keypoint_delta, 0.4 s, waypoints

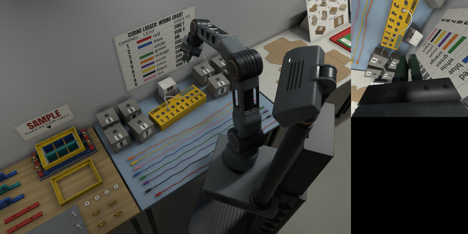R 19 859 1042, -32 94 12, -93 -34 17, 11. Base. Camera 1242, -3 78 62, 100 4 0

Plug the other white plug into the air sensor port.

R507450520525490558542503547 B500500500
